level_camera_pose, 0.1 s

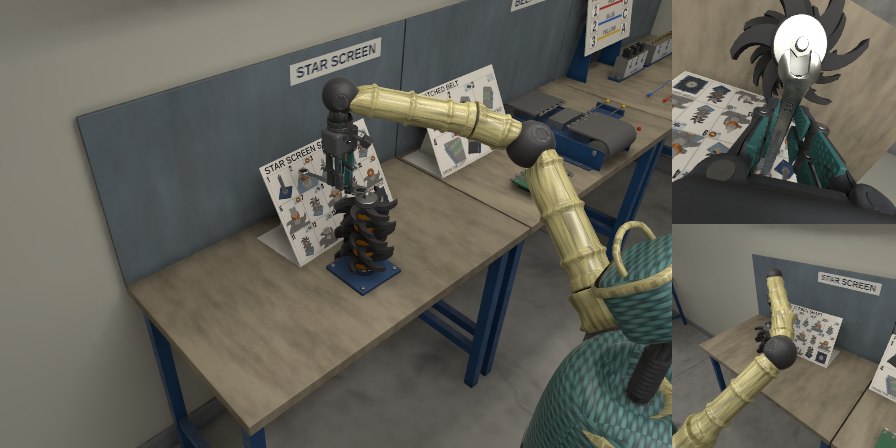R 13 790 1256, 0 100 0, -67 0 -74, 22. Base. Camera 1062, 0 60 80, 100 0 0
R503698564500600500433500426022 B500500500

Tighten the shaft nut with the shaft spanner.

R506697566500600500424500436000
